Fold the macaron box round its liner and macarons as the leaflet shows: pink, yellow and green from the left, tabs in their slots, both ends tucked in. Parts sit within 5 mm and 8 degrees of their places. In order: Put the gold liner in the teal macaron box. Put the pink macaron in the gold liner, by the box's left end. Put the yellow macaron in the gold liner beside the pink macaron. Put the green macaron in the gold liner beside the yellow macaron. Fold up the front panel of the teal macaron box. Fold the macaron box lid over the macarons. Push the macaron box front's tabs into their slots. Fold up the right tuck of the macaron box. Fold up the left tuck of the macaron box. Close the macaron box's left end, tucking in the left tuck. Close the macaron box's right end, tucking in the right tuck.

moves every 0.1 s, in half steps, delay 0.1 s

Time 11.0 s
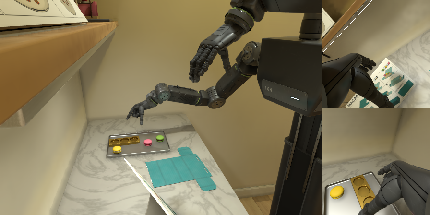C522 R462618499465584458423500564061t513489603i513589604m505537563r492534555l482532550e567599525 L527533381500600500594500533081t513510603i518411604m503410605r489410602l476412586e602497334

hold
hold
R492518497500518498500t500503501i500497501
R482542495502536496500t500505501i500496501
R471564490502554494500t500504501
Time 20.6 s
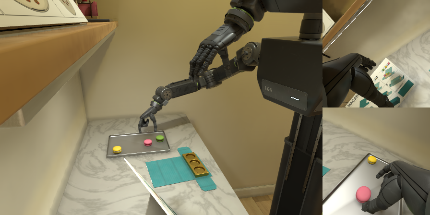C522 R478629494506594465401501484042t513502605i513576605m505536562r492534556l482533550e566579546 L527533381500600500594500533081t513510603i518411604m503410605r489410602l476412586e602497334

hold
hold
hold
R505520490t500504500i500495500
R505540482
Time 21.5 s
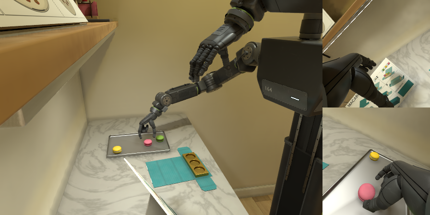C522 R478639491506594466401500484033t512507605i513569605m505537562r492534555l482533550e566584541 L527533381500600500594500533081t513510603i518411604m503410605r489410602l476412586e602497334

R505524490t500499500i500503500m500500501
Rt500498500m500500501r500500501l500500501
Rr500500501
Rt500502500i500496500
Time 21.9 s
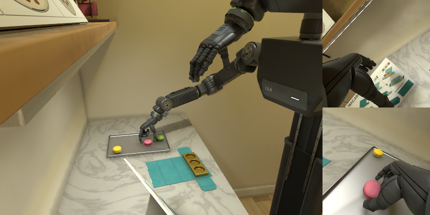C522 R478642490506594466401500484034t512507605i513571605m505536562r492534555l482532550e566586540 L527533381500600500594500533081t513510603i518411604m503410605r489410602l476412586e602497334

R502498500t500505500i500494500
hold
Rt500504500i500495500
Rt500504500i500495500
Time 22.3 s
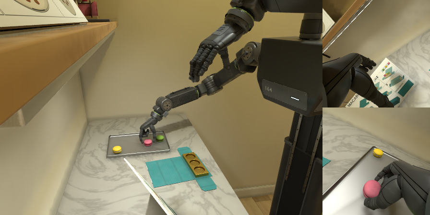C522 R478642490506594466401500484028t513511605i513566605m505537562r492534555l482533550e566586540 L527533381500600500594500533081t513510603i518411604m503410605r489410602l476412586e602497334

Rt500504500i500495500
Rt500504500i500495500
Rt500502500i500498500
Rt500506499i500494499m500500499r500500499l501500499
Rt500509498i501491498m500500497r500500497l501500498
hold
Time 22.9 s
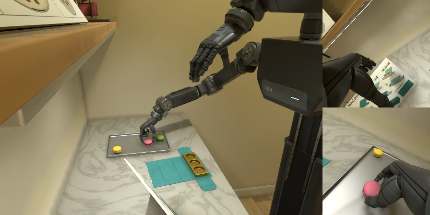C522 R478642490506594466401500484023t513514605i512562605m505536562r492534555l482533550e566586540 L527533381500600500594500533081t513510603i518411604m503410605r489410602l476412586e602497334

Rt500510499i501490499m500500497l501500498
Rt501510499m500500497r500500498l501500498
Rr500500498
Ri501491498m500500497r500500498l500500498
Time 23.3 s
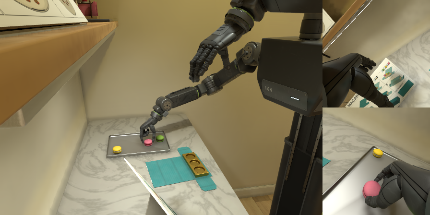C522 R478642490505594466401500484022t512514604i513561606m505537558r492534552l483533547e566586540 L527533381500600500594500533081t513510603i518411604m503410605r489410602l476412586e602497334

hold
Rm500500497r500500498l500500498
R502484500
R502460500
R515436487500498500500m500501499r500501498l500501499
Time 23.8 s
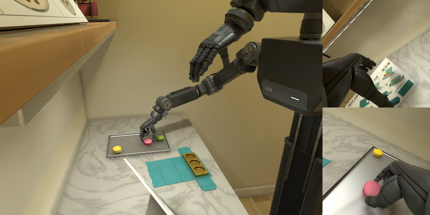C522 R478640490506594466401500484022t513514604i513561605m505537554r492534549l482533545e566585541 L527533381500600500594500533081t513510603i518411604m503410605r489410602l476412586e602497334

R539422463500494500500
R566432436500488500500
R590456416500484500500
R603478405500482500500m500500499r499501499l500501499
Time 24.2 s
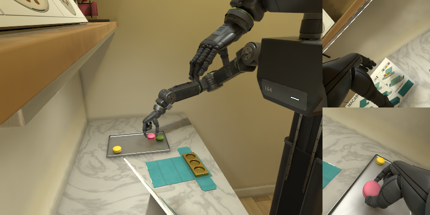C522 R486629482507594467402500480023t513514604i513561605m505537553r492534548l482534544e568582545 L527533381500600500594500533081t513510603i518411604m503410605r489410602l476412586e602497334

R609490397498482500500
R611494395498480500500
R613494393498480500500
R613496393498480498500
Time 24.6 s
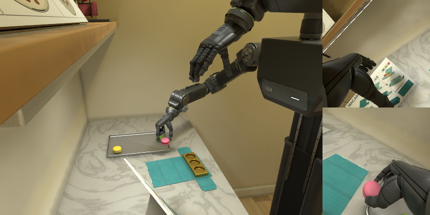C522 R501628468509594468404500471022t513514604i513561605m505537552r491535547l482535543e571585544 L527533381500600500594500533081t513510603i518411604m503410605r489410602l476412586e602497334

R615496394498480498500
R611496397500480498500
R605494405500482500500
R590494420500486500500
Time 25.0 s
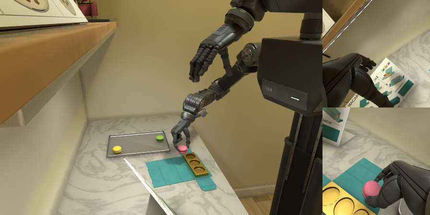C522 R522628449514594469408500460022t513514604i513561605m505537552r491535547l482535543e575594537 L527533381500600500594500533081t513510603i518411604m503410605r489410602l476412586e602497334

R573496435498488500500
R549498455
R528498474
hold
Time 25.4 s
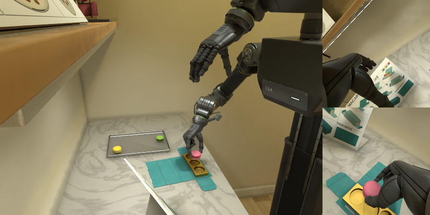C522 R531628441515594469411500455022t513514604i513561605m505537552r491535547l482535543e577599532 L527533381500600500594500533081t513510603i518411604m503410605r489410602l476412586e602497334

R506498496500498500500
hold
hold
R507524492
R511546483
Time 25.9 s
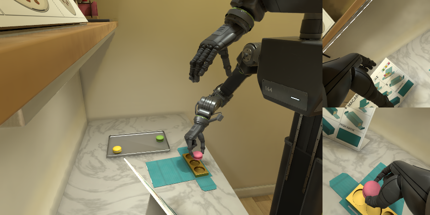C522 R531628440515594469411500455022t513514604i513561605m505537552r491535547l482535543e578600531 L527533381500600500594500533081t513510603i518411604m503410605r489410602l476412586e602497334

R515560479
R513556483500500500500
R509548489
R504538494t501507499i501493499r500501500
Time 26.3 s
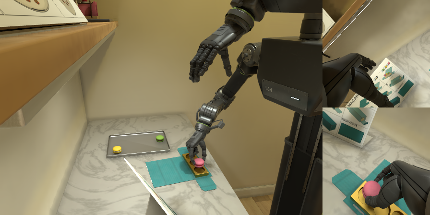C522 R533635437516594469411500454022t513514604i513561605m505537552r491535547l482535543e580602529 L527533381500600500594500533081t513510603i518411604m503410605r489410602l476412586e602497334

R502526498t500502500i500498500
Rt500499500i500501500r500499500
R502504500t500499500i500501500r500499500
Rt500498500i500502500
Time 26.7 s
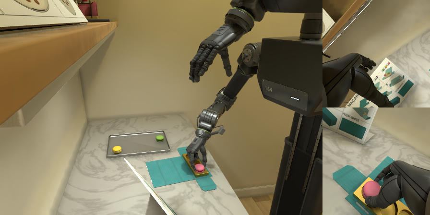C522 R533641436516594469411500454024t513514605i513562606m505537552r491536547l482535543e582603527 L527533381500600500594500533081t513510603i518411604m503410605r489410602l476412586e602497334

Rt500497500i500502500
Rt500494500i500507500m500500502r500500501l500500501
Rt500493500i500509500m500500505l500499503
Rt500495500r500499505
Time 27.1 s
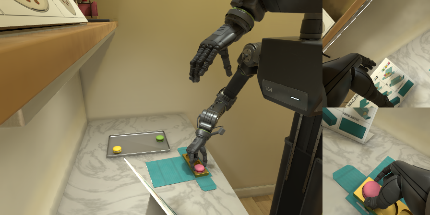C522 R533641436516594469411500454030t512509605i513567605m505537553r491535548l482535543e582603527 L527533381500600500594500533081t513510603i518411604m503410605r489410602l476412586e602497334

Rm500500505r500499504l501499504
Rm500500505l500500503
Rr500500502
Rm500499503r500500502
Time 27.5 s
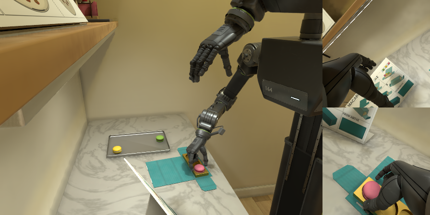C522 R533641436516594469411500454036t512506605i513572605m505537559r491534552l482534547e582603527 L527533381500600500594500533081t513510603i518411604m503410605r489410602l476412586e602497334

Rl500500501
Rr500500502
Rr500500502
hold
R502484500e488494503
R500456500
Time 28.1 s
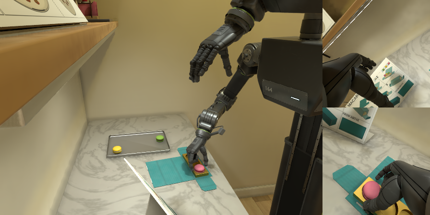C522 R533640436516594470411500454036t512505605i513572605m505536562r492534555l481534549e582603528 L527533381500600500594500533081t513510603i518411604m503410605r489410602l476412586e602497334

R477436512498508500500t500497500i500504500
R440434534494522500500
R400450555490534501500t500497500
R375472570488542501500
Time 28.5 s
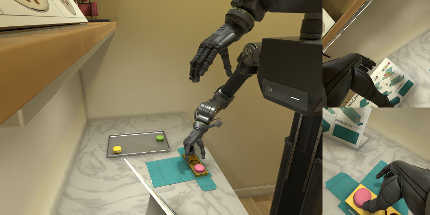C522 R528632439514593467408500460040t512503605i512576605m505536562r492534555l481534549e579601529 L527533381500600500594500533081t513510603i518411604m503410605r489410602l476412586e602497334

R361486577488548501500
R354492578488550501500
R354496578486550501500
R358500581486550501500
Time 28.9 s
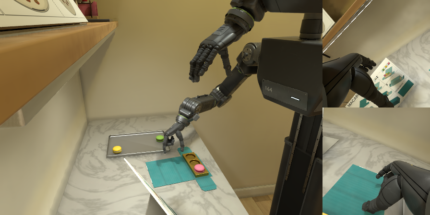C522 R502629452503590457401498488041t512502605i512576605m505536562r492534555l481534549e574599530 L527533381500600500594500533081t513510603i518411604m503410605r489410602l476412586e602497334

R360502583486552503500
R360504583488552503500
R360504581488552503500
R358504579488552501500
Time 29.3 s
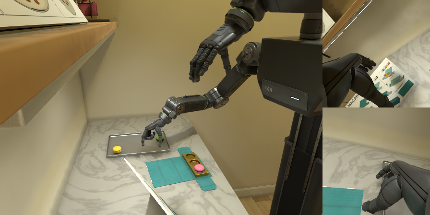C522 R479630465490587451401498516041t512502605i512576605m505536562r492534555l481534549e569600525 L527533381500600500594500533081t513510603i518411604m503410605r489410602l476412586e602497334

R365504575488550501500
R371500571490548501500
R387498565492542501500
R408498552494534502500
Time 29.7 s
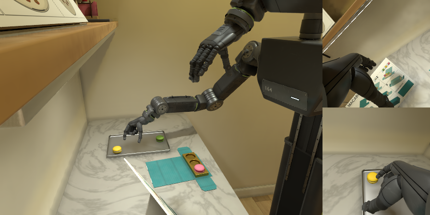C522 R459630475478584449408500539041t512502605i512576605m505536562r492534555l481534549e562599519 L527533381500600500594500533081t513510603i518411604m503410605r489410602l476412586e602497334

R436500534496526502500
R465500518
hold
hold
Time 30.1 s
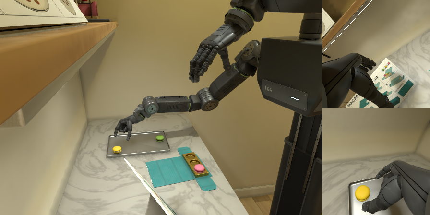C522 R448630481471582450414501551041t512502605i512576605m505536562r492534555l481534549e554597512 L527533381500600500594500533081t513510603i518411604m503410605r489410602l476412586e602497333

hold
hold
R493518491t500502500i500498500l501499501
R485536483t500504500i500496500
R480550475t500504500i500496500
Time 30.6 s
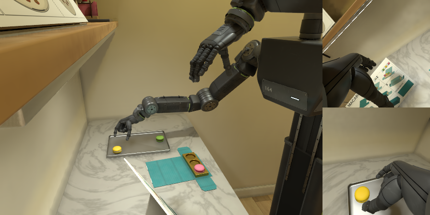C522 R448631481471582451414500551041t512502605i512576605m505536562r492534555l482534549e554596511 L527533381500600500594500533081t513510603i518411604m503410605r489410602l476412586e602497333

R480550473
R486544475t501508500i501493500m500500498r500500498l500500498
R489532479t500499500i500499500m500500501r500501500l500500501
R495520488t500504500i500495500m500501500r500500499l500500499
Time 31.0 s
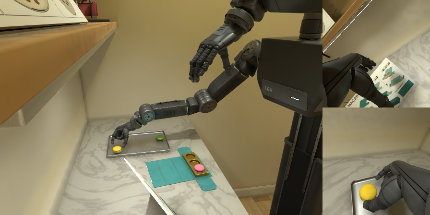C522 R444639477471582451414500551034t512507605i513571605m505536562r492534555l482533550e550596505 L527533381500600500594500533081t513510603i518411604m503410605r489410602l476412586e602497333

Rt500498500i500503500m500500501r500500501l500500501
Rt500499500
Rt500501500i500497500
Rt500504500
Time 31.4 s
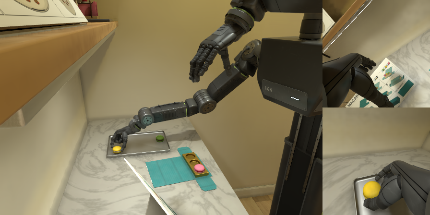C522 R443642475471582451414500551032t513508605i513570606m505536562r492534555l482533550e549595503 L527533381500600500594500533081t513510603i518411604m503410605r489410602l476412586e602497333

hold
Rt500504500i500495500
Rt500504500i500495500
Rt500504500i500495500
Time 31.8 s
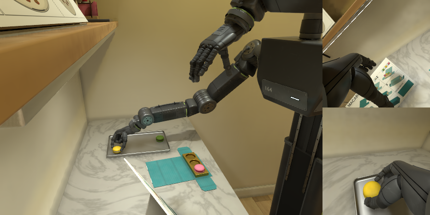C522 R443642475471582451414500551025t513512605i513564606m505536562r492534556l482533550e549595502 L527533381500600500594500533081t513510603i518411604m503410605r489410602l476412586e602497333

Rt500504500i500494500
Rt500502499i500497499
Rt500506499i500493499m500500498r500500498l500500499
Rm500500497l501500498
Rt501508499i501493499r500500497
Rt500508499i501492499m500500497l501500498
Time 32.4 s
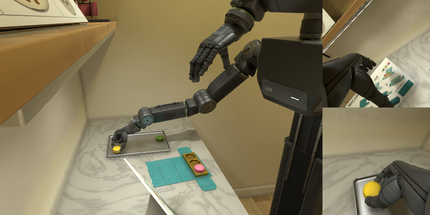C522 R443642475471582451414500551022t513514604i512561606m505536560r492534554l482533549e549595503 L527533381500600500594500533081t513510603i518411604m503410605r489410602l476412586e602497333

R502498500t500509499m500500497r500500498l500500498
Rr500500498l500500498
Ri501492498m500500498r500500498l500500498
Rt501509499m500500498r500500498
Rr500501498l500501498
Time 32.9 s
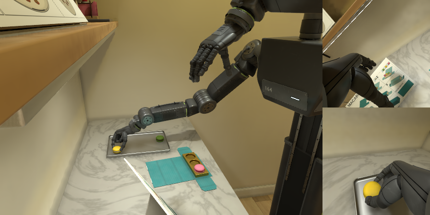C522 R443642475471582451414500551022t512514604i513561606m505536556r492533551l482533546e549595502 L527533381500600500594500533081t513510603i518411604m503410605r489410602l476412586e602497333

R502484500m500501498
R502458500i501491499e499496516
R520434495498496502500t501510499r500501499l500501499e512502535
R553424488498486500500i501491498
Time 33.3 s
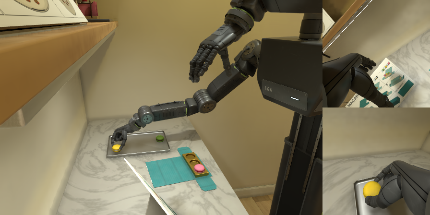C522 R443638475471582451414500551022t513514604i513561606m505537554r492534549l482534544e549595503 L527533381500600500594500533081t513510603i518411604m503410605r489410602l476412586e602497333

R592436480500474500500i501490498m500500499r500501498
R622458474500466500500
R643478468500460500500l500500499
R653490464498458500500
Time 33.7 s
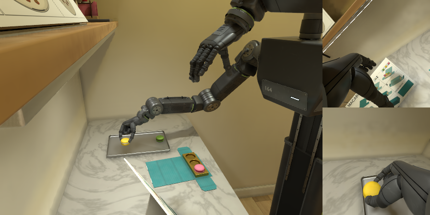C522 R457629472476582448408499540022t513515605i513560605m505537553r492535548l482535543e557598514 L527533381500600500594500533081t513510603i518411604m503410605r489410602l476412586e602497333

R655498462498456498500
R655502462498456498500
R653504464498456498500
R653504464498456498500e569478573
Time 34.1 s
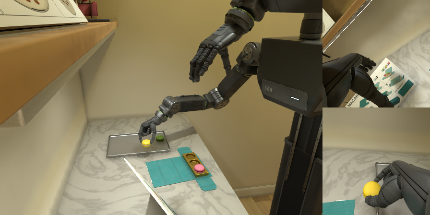C522 R485629466491582444401499516022t513515605i513560605m505537553r492535547l482535543e575600529 L527533381500600500594500533081t513510603i518411604m503410605r489410602l476412586e602497333

R653504464498456498500e562472568
R653506462498456498500e558470562
R647504462498458498500e551470552
R639502463498462498500e543472545
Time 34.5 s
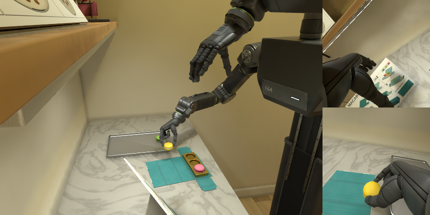C522 R509629460504582443400500492022t513515605i513560605m505537553r492535547l482535543e585596539 L527533381500600500594500533081t513510603i518411604m503410605r489410602l476412586e602497334

R620502468500466500500
R600500475500472500500
R571500485500478500500
R543500493
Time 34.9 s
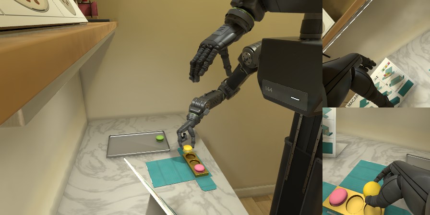C522 R526630455513582444403500476021t513515605i513560605m505537553r492535547l482535543e591592544 L527533381500600500594500533081t513510603i518411604m503410605r489410602l476412586e602497334

hold
hold
hold
hold
R505518480
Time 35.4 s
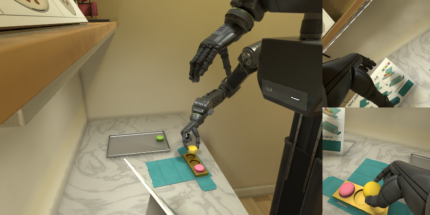C522 R528630455515582445404500474021t513515605i513560605m505537553r492535547l482535543e591591545 L527533381500600500594500533081t513510603i518411604m503410605r489410602l476412586e602497334

R509536462
R511546455
R511546461
R508542474
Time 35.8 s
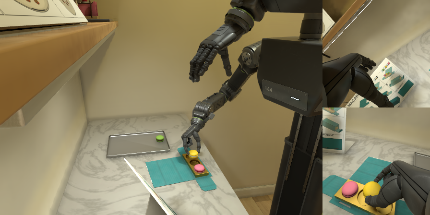C522 R529634451515582445404500474021t513515605i513560605m505537553r492535547l482535543e592596541 L527533381500600500594500533081t513510603i518411604m503410605r489410602l476412586e602497334

R505538488t500507499i501493499
Rt500503500i500498500
R502514500t500499500i500501500
Rt500498500i500501500
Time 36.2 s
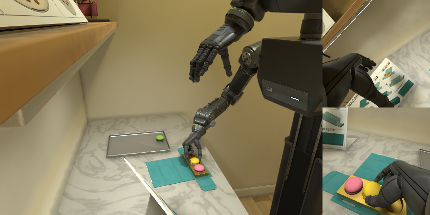C522 R530641448515582445404500474022t513515605i513561606m505537553r492535547l482535543e593599537 L527533381500600500594500533081t513510603i518411604m503410605r489410602l476412586e602497334

Rt500498500i500502500
R502500500t500498500i500502500
Rt500495500i500507500m500500501r500500501l500500501
Rt500492500i500511500m500499505r500498503l501498502
